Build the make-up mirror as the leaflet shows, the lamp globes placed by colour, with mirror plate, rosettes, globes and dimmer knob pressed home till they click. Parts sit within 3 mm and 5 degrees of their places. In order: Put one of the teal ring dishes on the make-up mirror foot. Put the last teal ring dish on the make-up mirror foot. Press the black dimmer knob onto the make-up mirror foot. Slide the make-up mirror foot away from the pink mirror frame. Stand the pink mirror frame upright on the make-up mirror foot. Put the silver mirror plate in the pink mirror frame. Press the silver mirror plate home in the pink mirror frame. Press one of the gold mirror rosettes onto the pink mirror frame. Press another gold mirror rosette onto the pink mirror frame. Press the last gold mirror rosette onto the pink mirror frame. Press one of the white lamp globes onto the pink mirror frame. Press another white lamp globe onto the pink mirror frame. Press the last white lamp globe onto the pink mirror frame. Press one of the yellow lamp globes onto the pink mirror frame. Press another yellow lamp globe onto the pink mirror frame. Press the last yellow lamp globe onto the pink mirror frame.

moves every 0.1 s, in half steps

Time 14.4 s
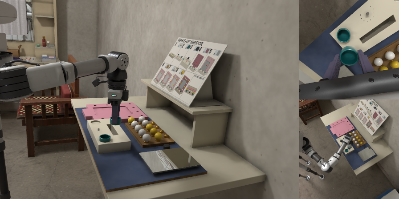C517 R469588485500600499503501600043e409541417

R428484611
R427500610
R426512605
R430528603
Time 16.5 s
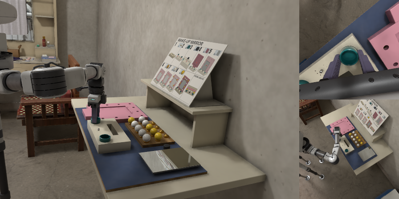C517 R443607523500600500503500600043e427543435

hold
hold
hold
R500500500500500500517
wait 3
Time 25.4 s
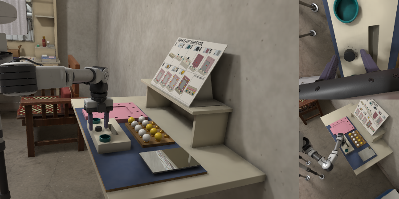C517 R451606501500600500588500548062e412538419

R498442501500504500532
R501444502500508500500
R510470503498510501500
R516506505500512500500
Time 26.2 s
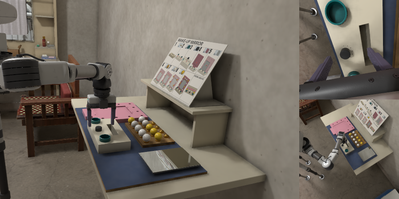C517 R454603502500600500592500539087e413536422

R500504500
hold
hold
R502526499
R503550498
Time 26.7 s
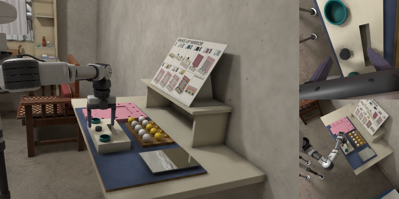C517 R454605502500600500592500539087e413537422

R502554499
R502542499500500500460
R500524500500500500460
R500510500500500500460
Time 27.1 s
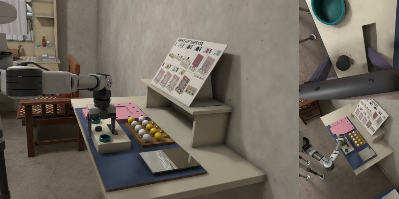C517 R454615501500600500592500539087e415541421

hold
R500500500500500500460
R500500500500500500490
R502498499500500500490
R503490490500500500490
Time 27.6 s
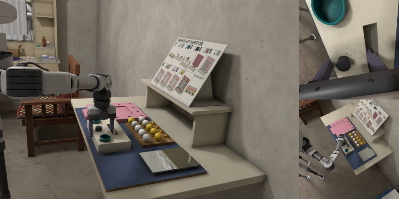C517 R454615501500600500592500539076e415541421

R507484480
R518482454
R527484430
R535478406
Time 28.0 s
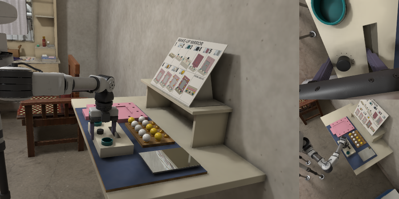C517 R458614490498600499592502539076e410541417

R538478394502502496500
R537482387
R536488388
R533490398499502496500
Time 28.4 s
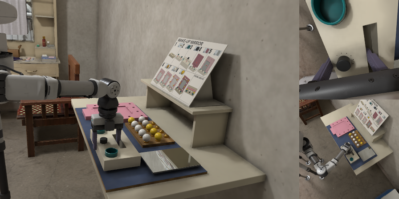C517 R466612466499600500592501539076e398542409

R528492414
R521494434
R515496454
R508504477
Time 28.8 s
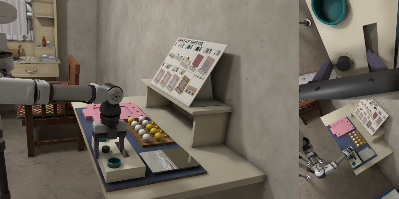C517 R470613453500600500592500538076e393543406

R502508493
R501504502
hold
hold
R500490500
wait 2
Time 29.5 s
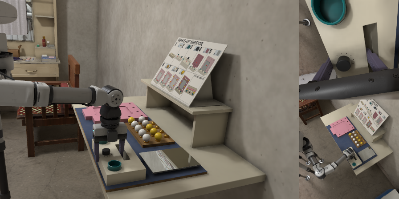C517 R470615453500600500592500538076e393544406

hold
R498500501500500500514
R498500501500500500511
hold
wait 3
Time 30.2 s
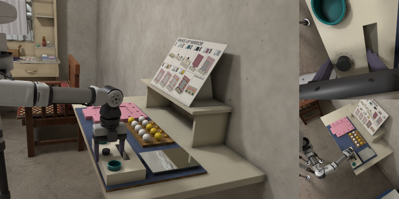C517 R470615453500600500592500538076e393545406

hold
hold
R500492500
R501470502
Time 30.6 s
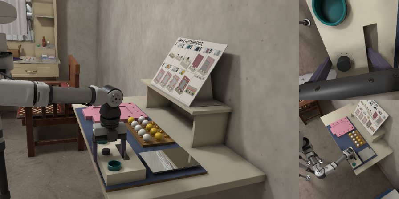C517 R470614453500600500592500538087e393544406

R500442507
R498418517
R496410535
R494418562
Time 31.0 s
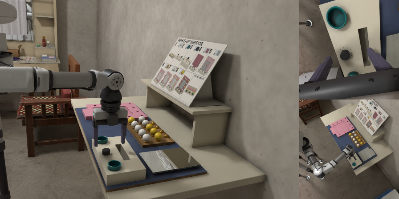C517 R469599457500600500592500538087e393536408

R496434588500500500493
R503452610
R509470618
R513490620
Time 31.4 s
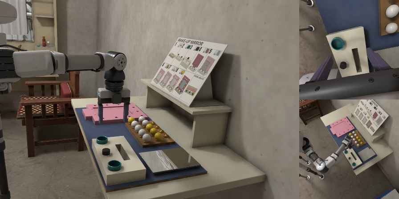C517 R470588478500600499592500538080e404529417

R513504620
R513512623
R513514623
R511516622
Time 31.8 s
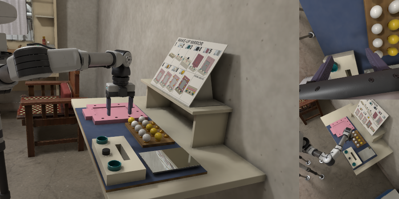C517 R472589501500600499592500538080e420529432

R510514620
R510516620
R513516623
R514516625
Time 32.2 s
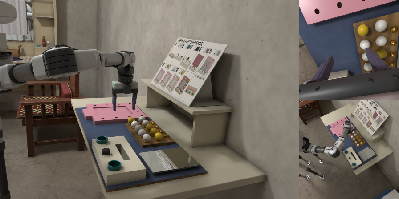C517 R475593527500600499592500538080e433531451

R515516626
R515520624
R514524622
R513526620
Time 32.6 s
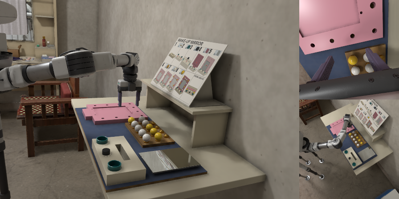C517 R479597556500600499592500538080e441535475

R513526618
R515526616
R516526611
R516524595
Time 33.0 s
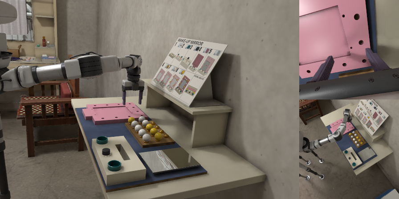C517 R481603581500600499592501538080e442541500

R515522574
R515522546
R511520522
R508510507
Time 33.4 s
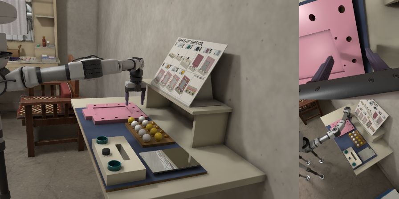C517 R484607592500600499592500538080e440546514

hold
hold
R499522496
R498542491
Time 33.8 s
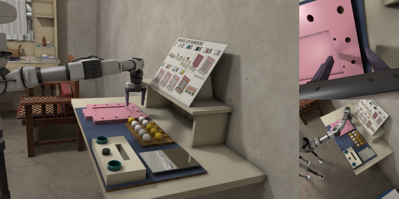C517 R484609592500600500592500538080e440547514

R498548494
R499536498500500500460
R500520500500500500460
R500514500500500500460
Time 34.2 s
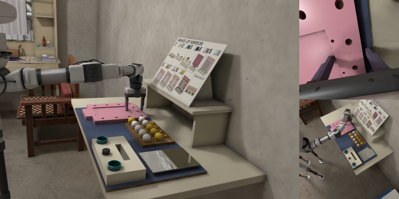C517 R484615591500600500592500538079e440550513

hold
hold
R503512500500500497460
R503512500502500496490
R503512500500500497490
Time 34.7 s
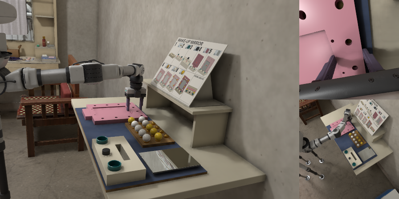C517 R484615591499600500592501538065e440550513

R503510500501500494490
R500490500505500486500
R499464498509500478500
R492426493514500465500
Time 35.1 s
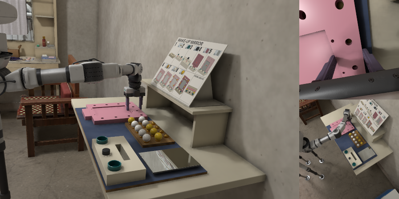C517 R484613591504600502592495538065e441547509

R483398490518500457500
R469388486518498454500
R457390482518498454500e488428417
R443392478518498454500e496472418
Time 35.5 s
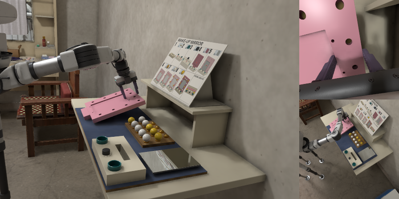C517 R478591588537592515585461535065e440529491

R437392472519498456500e500498423
R431400462519498456500e499506428
R430412447518500454500e491494432
R437426430518500457500e491504424
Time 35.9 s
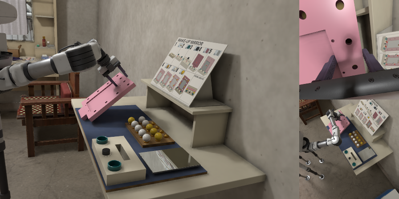C517 R464570581565571527566430527065e439529475

R451434412516500461500e483502410
R476440398512500469500e471498394
R498440391508500477500
R517434392505500484500
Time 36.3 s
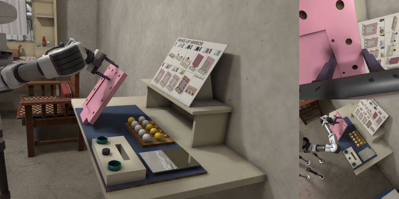C517 R457556560579551534547414520065e433529453

R528428397504502489500
R534426399504502492500
R540428397502502493500
R544440392502502493500
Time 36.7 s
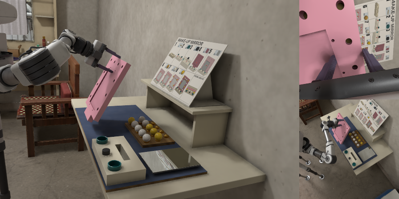C517 R463542539583544535541410517065e419532430

R547452390504502492500e420538407
R549466386504502492500e418548414
R549478383504500492500e419562426
R548488384504500492500
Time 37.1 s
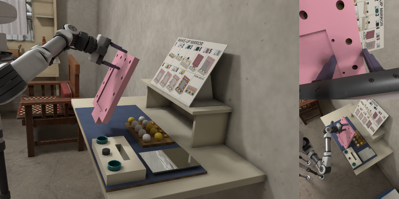C517 R473534515585538536535408515065e402543412

R548494384505502494500
R547496387504502495500
R550496387504502495500
R553494390502502493500
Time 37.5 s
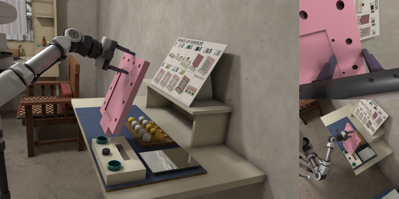C517 R484534491587533536530405513065e388557403

R551494394502500496500
R548494407500500497500
R541496422500502497500
R535508446498502497500
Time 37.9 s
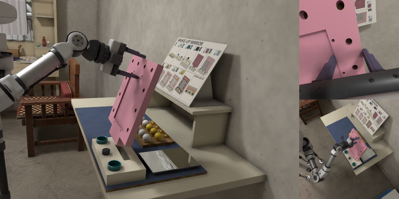C517 R494533471588530536527404512065e383563401

R525522466496500498500
R512526489496500498500
R500522503496500498500
R496512508
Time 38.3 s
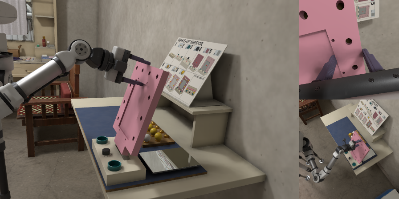C517 R497538467589529535525404515065e382567401

hold
hold
hold
R494496499500498497500
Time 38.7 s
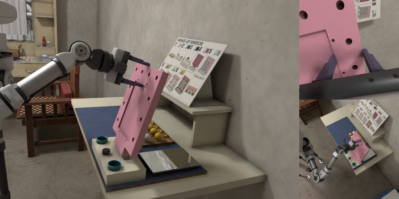C517 R497539467589529535525404516065e382567401

R492498499502494493500
R492504496
R495508496
R494506499502500499500
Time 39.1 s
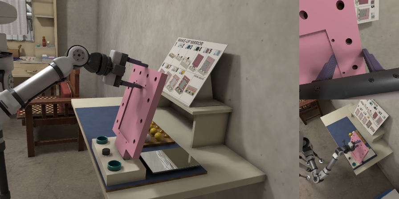C517 R496540467589526538522404515065e380571401

R492504499503500498500
R493502498503500498500
R495498496503500498500
R497498492506498498500
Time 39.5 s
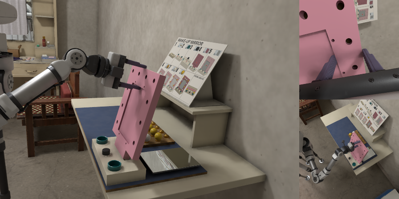C517 R495541466589523539520403512065e378574401

R498498487508498497500
R495496484506500495500
R489494486505502494500
R479492486506500491500
